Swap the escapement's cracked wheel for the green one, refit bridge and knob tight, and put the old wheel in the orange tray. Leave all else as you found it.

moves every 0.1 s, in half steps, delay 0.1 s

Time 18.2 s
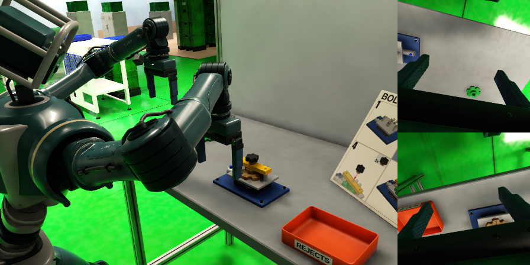C522 R507595432500600500435500576110e485550360 L468576514500600500435500576110e410550553

hold
B502498500
B506493500
B511486500
B516480500
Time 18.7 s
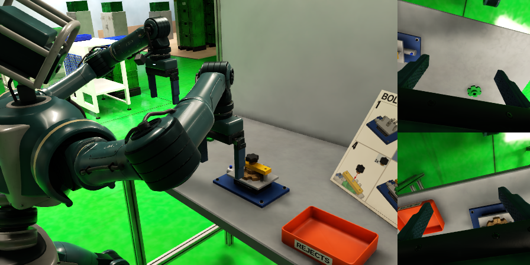C522 R510595431501600500435500576110e487550360 L470576514500600500435500576110e412550552

B521474500
B524470500
B526468500
B527467499
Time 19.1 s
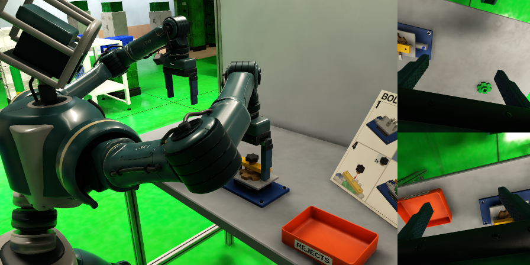C522 R525595429500600500435500576110e501550358 L486576511500600500435500576110e425550550

B527467499
B525469500
B523472500
B519476500
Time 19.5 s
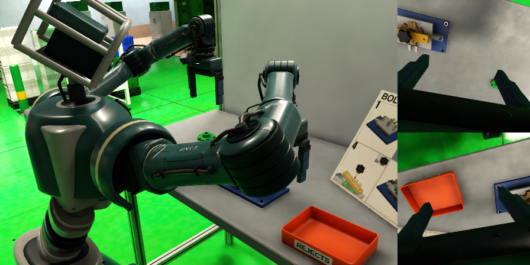C522 R543595425500600500435500576110e519550354 L504576508500600500435500576110e444550546

B514482500
B509488500
hold
hold
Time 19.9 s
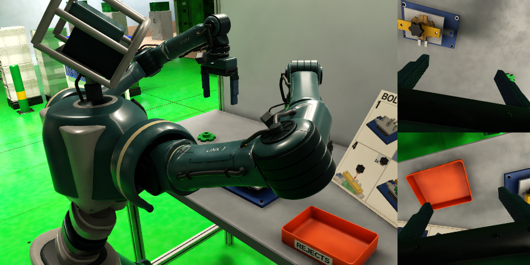C522 R552595423500600500435500576110e529550352 L513576506500600500435500576110e455550544

hold
hold
hold
hold
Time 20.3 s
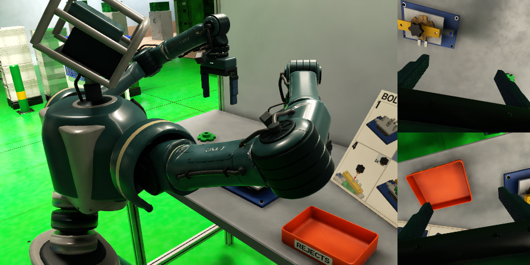C522 R551595423500600500435500576110e529550352 L512576506500600500435500576110e454550544

hold
R499500506500512500500 L498500511500494500497
R495502511500526500497 L496502519500488500494e483490511
R494500513500532500500 L494502528500484500500e476480511
R496500512500530500500 L494500528500482500497e473476510
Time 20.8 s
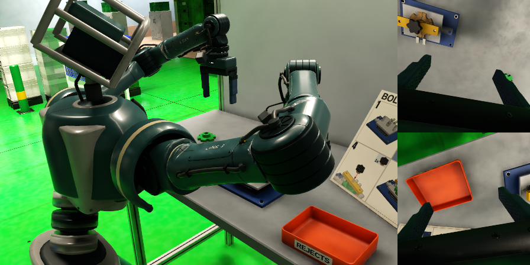C522 R551595424500600500440500580110e529548353 L512576507500600500433500574104e453549545

R498502511500530500500 L495498532500480500500e472476509
R496502512500532500500 L494500535500480500497e471476510
R494502513500532500500 L494502538500478500500e469478508
R494502513500532500496 L494504538500476500497e472480509
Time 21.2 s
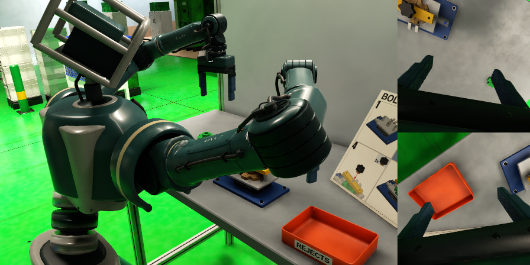C522 R550596427500600500461500592107e529543355 L511576514500600500423500564098e447544547

R496502512500532500500 L494508542500474500500
R496502512500532500500 L494512545500474500497
R494502513500532500500 L490518547500472500500
R496500515502534499500 L490522550500470500497
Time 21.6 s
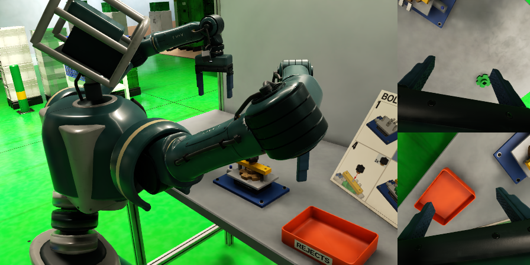C522 R549596430500600500488501599103e528539358 L509578524500600500411500546092e442543550

R496500515502534499500 L492526549500470500500
R496500515500534500496 L493528548500470500497
R497502514500534500500 L494530549500470500500
R496502515500534500500 L494534552500468500497
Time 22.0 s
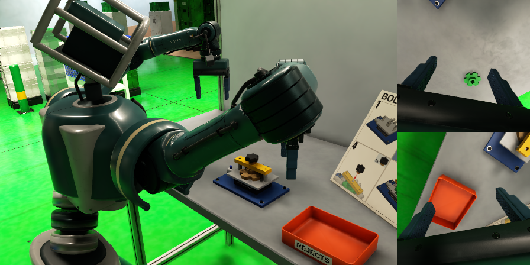C522 R548596433501600500514500599099e527534361 L507583535500600500403500525086e437546555

R496502515501534502500 L493538550500468500500e478512514
R496500515500534500497 L491540552502470499497
R496500515500536500507 L491538552502470499500
R496500515500536500500 L491538552500468500497
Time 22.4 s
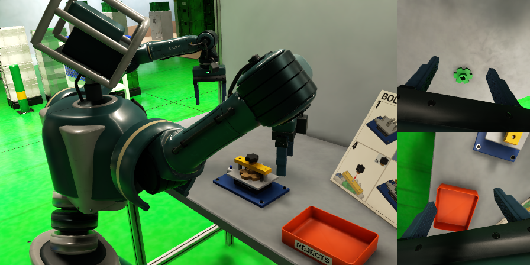C522 R547597436500600500536500593096e526529365 L506590545500600500400500504080e432549558

R496502515500536500500 L493538548500470500500
R496502515502536499500 L495538547500472500497
R494500516502536499500e503496512 L492538546500472500500
R496500515500536500496 L489538545501472502497
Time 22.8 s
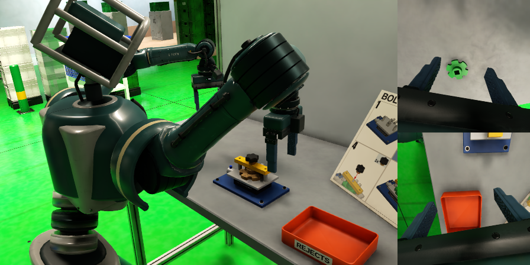C522 R546597440501600500564500577096e524525370 L504600557500600500403500478074e429553561

R497502514500536500500e506498513 L491532544500474500500
R494502513500536500495e512506507 L492530542500476500497
R496502515500536500500 L492526539502478499500
R497502517500536500500e506498513 L494522535502478499497
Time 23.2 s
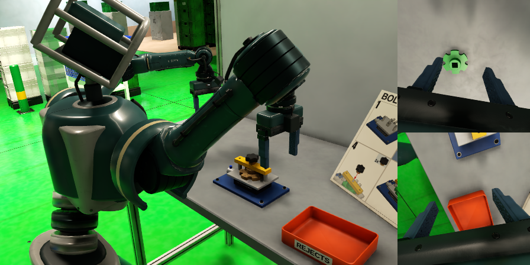C522 R545597443501600499582500557091e526525372 L502607567500600500409499459068e427557563

R494502516500538500500e517510508 L492520532500480500500
R496504515501538502497 L494516530500482500497
R497504514501536502507e505498511 L496510527500484500500
R496500515500538500500e508504509 L495506522500486500500
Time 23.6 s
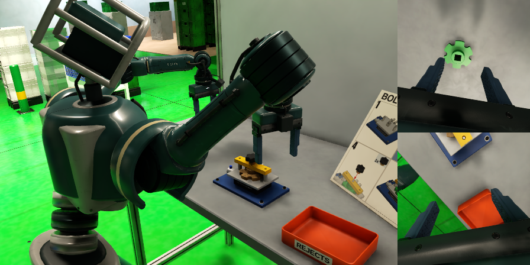C522 R544598446500600499595500531088e528525375 L500612574500600500417500445062e426559564

R493500514499538498500e511506509 L498502511500492500500
R494504513500538500497e513506508
R496504515500538500500
R497502517502538499500e504498514
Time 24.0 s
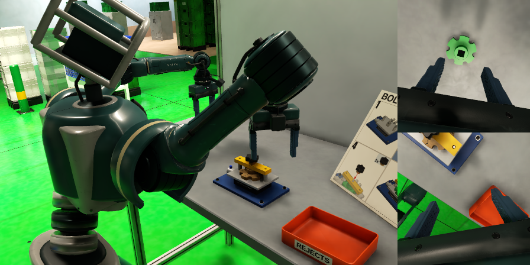C522 R543598449500600499600500506088e531526377 L500613577500600500420500439062e426560564

R494500516500536500500e509504511
R494502516500536500500e512508511
R494502516500538500500e510506512
R494502516500538500496e512508511
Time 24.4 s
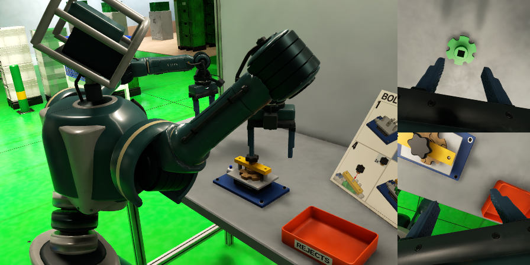C522 R542598452500600499597500477085e532526381 L500613577500600500420500439062e426560564

R496500515500538500500e512506511
R496502515500538500497e512508511
R496502515500536500500
R494502516500536500500e506502513
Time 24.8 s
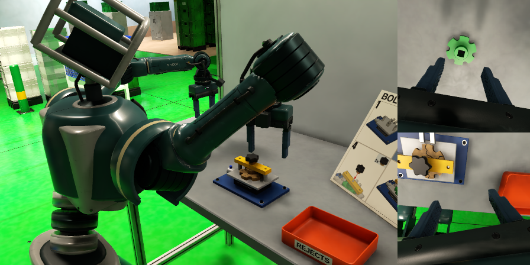C522 R540599456500600499585500447080e535528383 L500612577500600500420500440062e426560564

R494500516500538500500e517512511
R496502515500538500500
R496502515502536499500e506502513
R494502516502536499496e509510511
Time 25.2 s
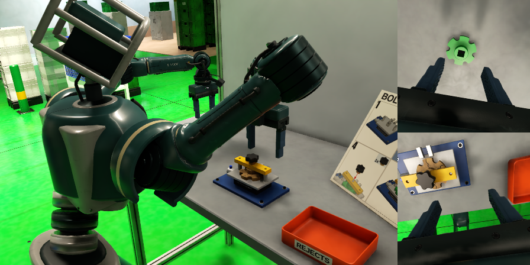C522 R539599459500600499569500428080e536528387 L500612577500600500420500440062e426560564

R496502515500536500500
R496502515500536500500e507502514
R494500513500536500500e512510511
R496502512501536502497e512510511
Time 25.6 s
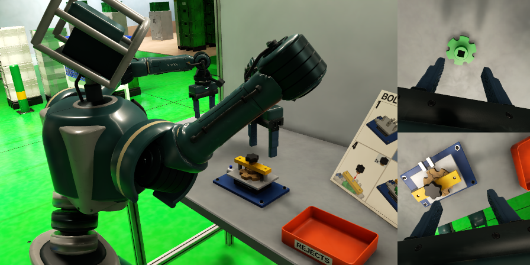C522 R538599463500600499543499410076e538529390 L500612577500600500420500440062e426560564

R496502515500536500507
R496500515500536500500e504502517
R496500515500534500500e510514512
R497502514500534500500e512514511
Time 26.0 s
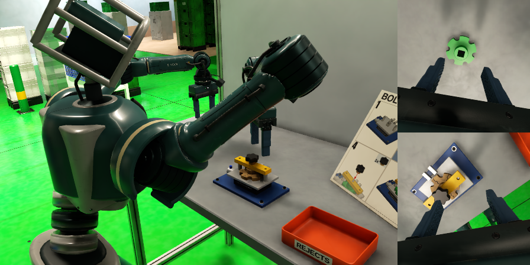C522 R537600466500600500517500401073e539530393 L500613577500600500420500440062e426560564

R494502513500534500500
R494502513500534500496e503500512
R494502513500534500500
R496502512500534500500e503504512
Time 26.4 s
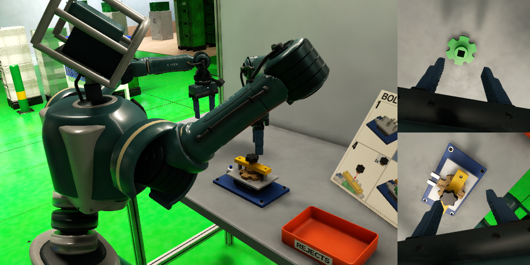C522 R536600469500600500491500400069e541531396 L500612577500600500420500440062e426560564

R496502515500532500500
R496504515500532500500e506506513
R494502513500532500500e510512512
R496502512500532500496e511514509
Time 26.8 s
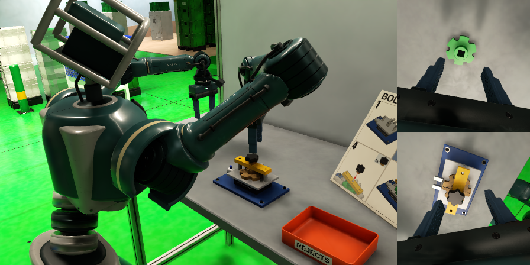C522 R535601472499600500469500405069e541532399 L500613577500600500420500440062e426560564

R496500512502532499500
R496500512500532500497
R496500512500530500500
R496502512500530500500
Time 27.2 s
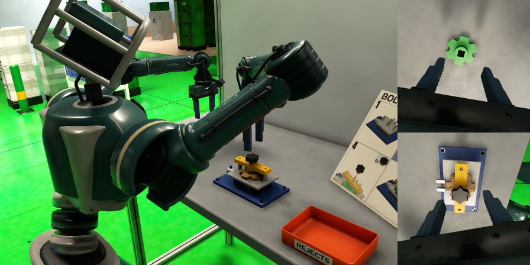C522 R534601475500600500443500418063e542532402 L500613577500600500420500440062e426560564

R496502512500530500500e499496513
R496502512500528500500
R498502508500516500500
R499500503500506500503
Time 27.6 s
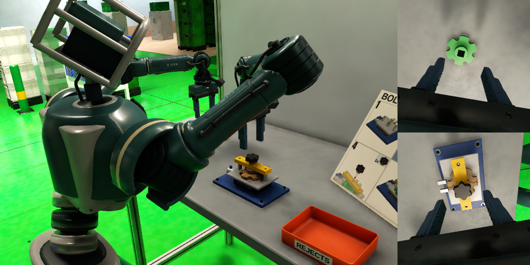C522 R533601478500600500426500432063e541531405 L500612577500600500420500440062e426560564

hold
R500500500500500500496
hold
hold
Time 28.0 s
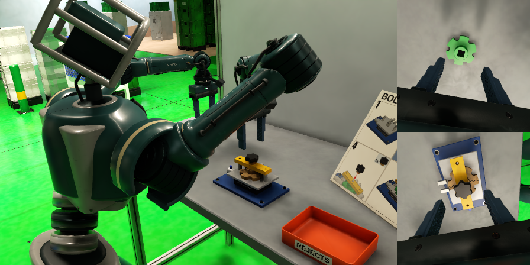C522 R533601478500600500424500434062e541531405 L500613577500600500420500440062e426560564

R500502500
R500506500500500500496
R500510500
R502514499
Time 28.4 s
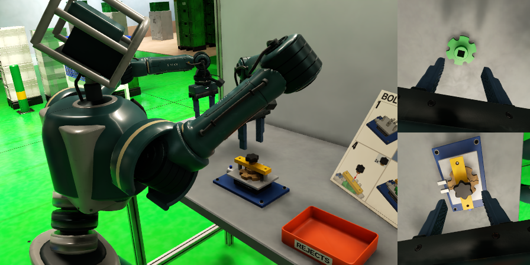C522 R533602478500600500425500434058e541531406 L500613577500600500420500440062e426560564

R502520499
R502524499501500502496
R500524500
R501526497
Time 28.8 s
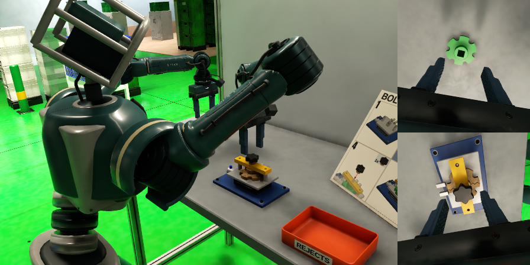C522 R533606478499600500424500434054e542532406 L500613577500600500420500440062e426560564

R499526498
R500524500500500500496
R501520502e508510504
R502518499
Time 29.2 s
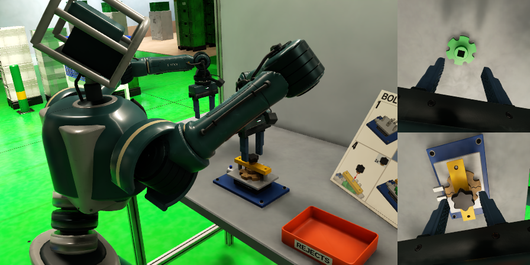C522 R533612478499600500425499434050e543533407 L500612577500600500420500440062e426560564

R502512499
R500506500
hold
R500502500499500498503
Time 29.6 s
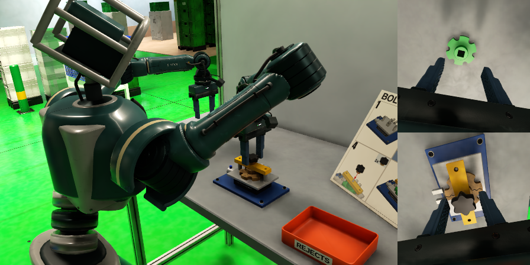C522 R533614478499600500425499434050e544535408 L500613577500600500420500440062e426560564

R500500500499500498460
R500500500500500500460
R500500500503500501460
R500500500500500500461
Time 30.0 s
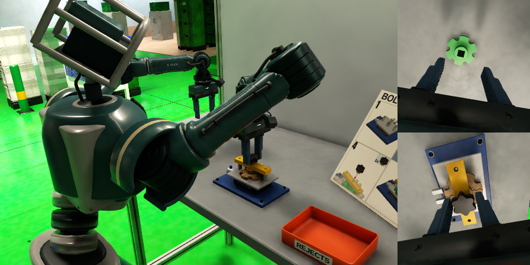C522 R533615478500600500425500434035e544534408 L500613577500600500420500440062e426560564

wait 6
R499500498
hold
hold
R499500498500484500500
R499500498500468500500
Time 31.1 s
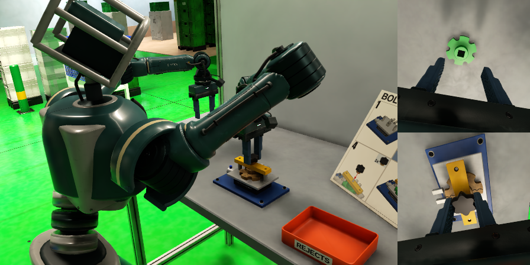C522 R533615478500600500424500434034e544534408 L500613577500600500420500440062e426560564

R500500500500460500500e508514497
R500500500500460500500
R500500500500462500500
R502500499500462500500
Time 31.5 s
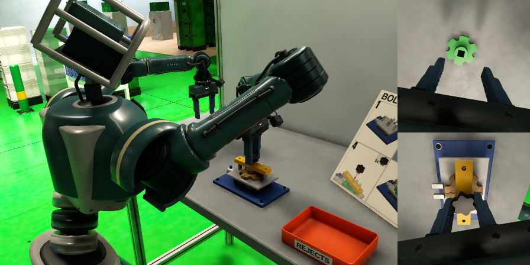C522 R533615478499600500444500417034e545537408 L500613577500600500420500440062e426560564

R500500500500462500500
R500498500500464500500e508512497
R500500500500464500500
R500500500500464500500
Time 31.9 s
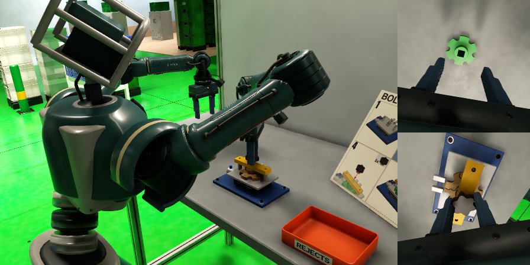C522 R533614478499600500470500405034e546538407 L500612577500600500420500440062e426560564

R500500500500462500500
R500500500500462500500
R500500500500464500500
R500498500500464500500e506512498
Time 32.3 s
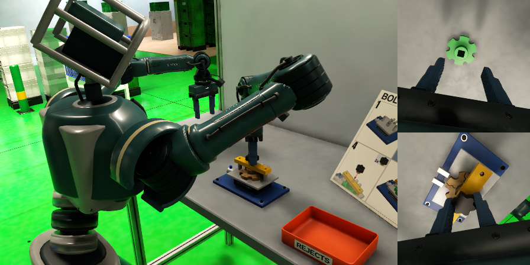C522 R533614478499600500498500400034e547540407 L500613577500600500420500440062e426560564

R500498500500462500500
R500498500500462500500
R500498500500464500500
R500498500500464500500
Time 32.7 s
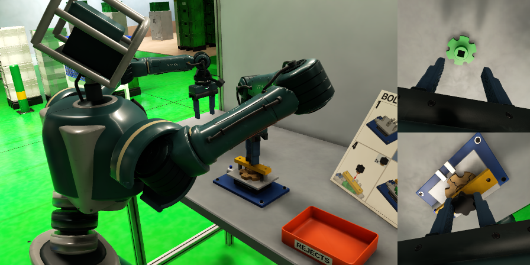C522 R533614478500600500527500404034e548542407 L500613577500600500420500440062e426560564

R500498500500462500500e505510497
R500498500500462500500
R500498500500464500500
R500498500500464500500
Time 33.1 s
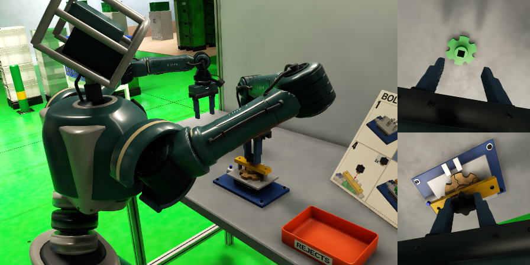C522 R533614478500600500553500415034e549544407 L500613577500600500420500440062e426560564

R500498500500464500500
R500498500500464500500e506510498
R500498500500462500500
R500498500500462500500
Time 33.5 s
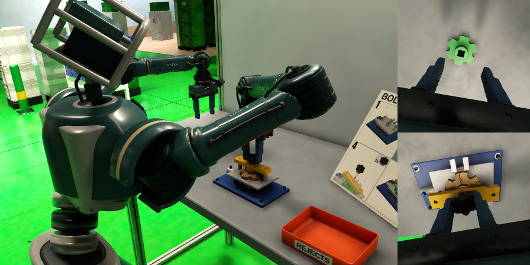C522 R533614478500600500572500430034e549545407 L500612577500600500420500440062e426560564

R500498500500464500500
R500498500500464500500
R500498500500462500500e496494501
R500496500500462500500
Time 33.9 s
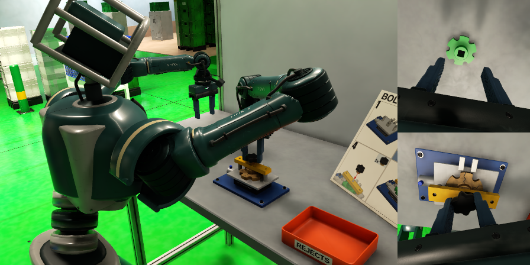C522 R533614478500600499590500457034e550546407 L500613577500600500420500440062e426560564

R500496500500464500500
R500496500500464500500
R498496501500462500500
R498496501500462500500
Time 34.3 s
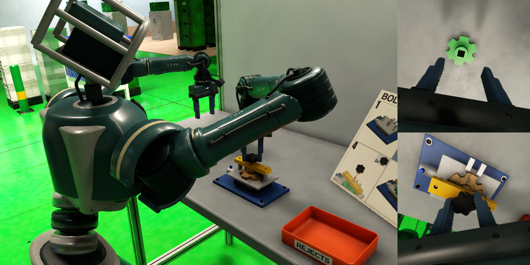C522 R533614479500600499599500484034e549545407 L500613577500600500420500440062e426560564

R498496501500464500500
R498496501500464500500
R498496501500462500500e496490501
R498496501500462500500
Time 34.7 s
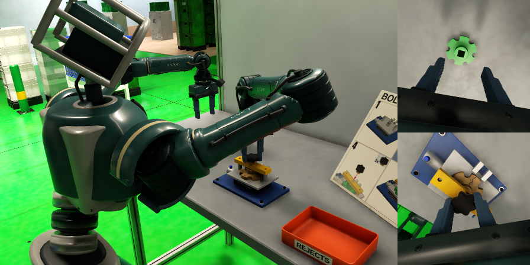C522 R533614479500600499600500509034e550546407 L500613577500600500420500440062e426560564

R500496500500464500500
R500496500500464500500
R499496498500462500500
R499496498500462500500
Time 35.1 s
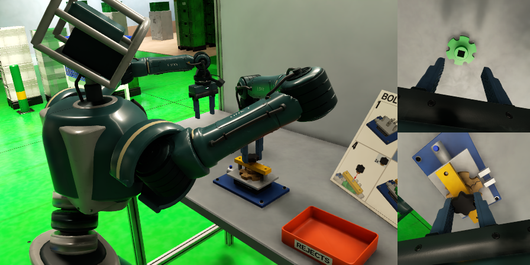C522 R533614479500600500592500540034e549545407 L500613577500600500420500440062e426560564

R499496498500464500500
R500496500500466500500
R500496500500478500500
hold
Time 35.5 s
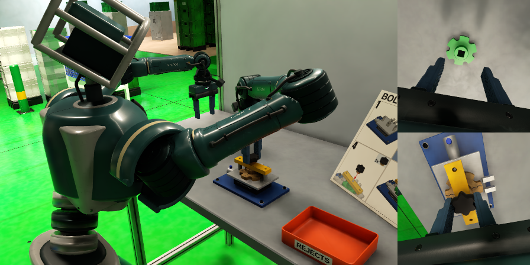C522 R533614479500600500577500564034e550546406 L500613577500600500420500440062e426560564

hold
R500496500500486500500
R497496499500470500500e494486502
R497496499500464500500
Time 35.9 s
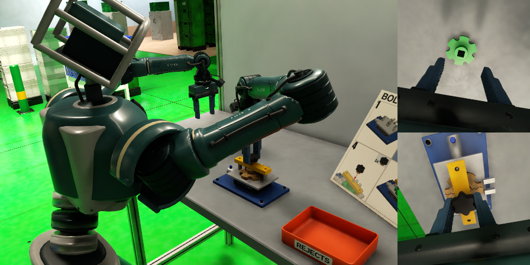C522 R533614479500600500572500569034e550546406 L500613577500600500420500440062e426560564

R498496501500462500500
R500496500500462500500
R499496498500464500500
R497496499500464500500
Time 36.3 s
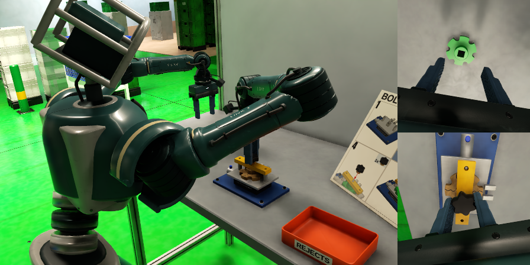C522 R533614478501600500553500585034e549545407 L500613577500600500420500440062e426560564

R497496499500464500500
R497496499500464500500
R497496499500464500500e496488501
R497496499500464500500
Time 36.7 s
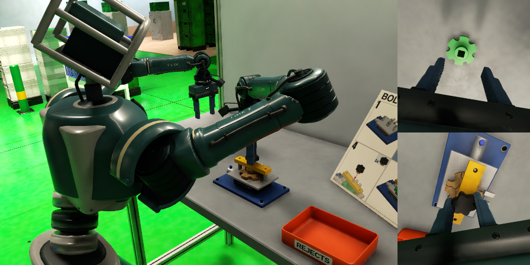C522 R533614478501600500525500597034e550546406 L500613577500600500420500440062e426560564

R497496499500464500500
R497496499500464500500
R497496499500464500500
R497496499500464500500
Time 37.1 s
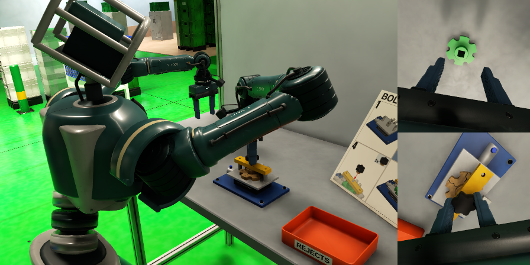C522 R533614478501600500500500600034e550545406 L500613577500600500420500440062e426560564

R497494499500462500500
R497494499500462500500
R497494499500464500500e496490501
R497496499500464500500
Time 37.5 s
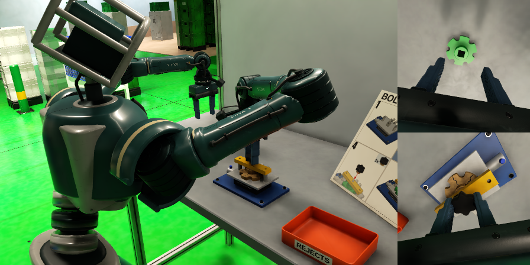C522 R533614478500600500469500595034e550546406 L500613577500600500420500440062e426560564

R499496498500464500500
R497496499500464500500
R497494499500464500500
R497494499500464500500
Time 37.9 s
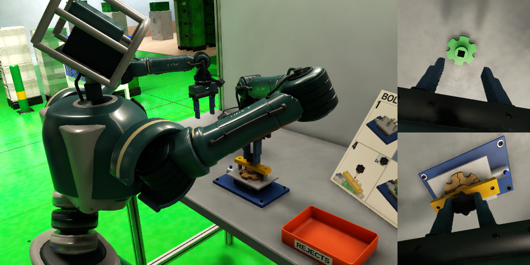C522 R533614478500600500444500583034e550545406 L500613577500600500420500440062e426560564

R498494501500464500500
R497494499500464500500
R497494499500464500500e493488500
R497494499500464500500
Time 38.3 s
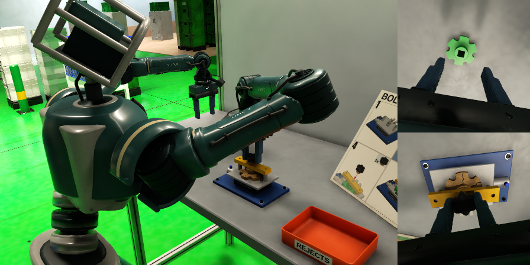C522 R533614478500600501424500565034e550546406 L500613577500600500420500440062e426560564

R497494499500464500500
R497494499500464500500
R497494499500466500500
R497494499500478500500
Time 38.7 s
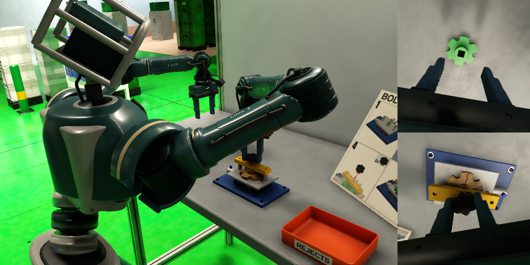C522 R533614478500600501409500541034e549545406 L500613577500600500420500440062e426560564

hold
hold
R497496499
R497498499500500500519
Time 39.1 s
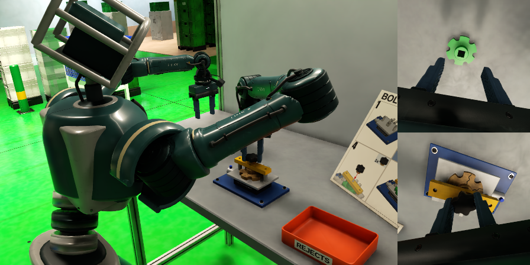C522 R533614478500600501405500532034e550546406 L500613577500600500420500440062e426560564

hold
hold
R500502500
hold
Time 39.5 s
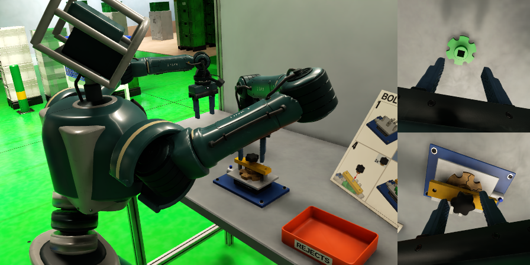C522 R532614478500600501405500532053e550546406 L500613577500600500420500440062e426560564

hold
R500500500500504500500
R501500502500516500500
R502500503500534500500
